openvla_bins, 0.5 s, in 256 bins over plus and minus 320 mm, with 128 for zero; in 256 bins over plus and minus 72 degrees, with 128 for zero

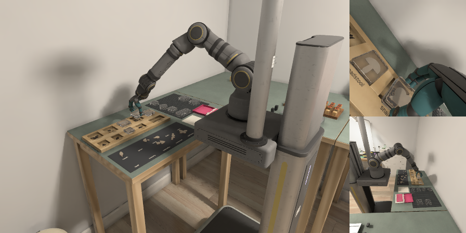R -199 -22 1260, 8 85 51, -75 -29 59, 52, tips 13 7 105, 18 71 105, 4 72 105. Base. Camera 584, -2 -90 -44

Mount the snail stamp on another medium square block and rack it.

127 131 131 128 129 128 117 128 128 128 128 128 128 128 128 128 128 128 128
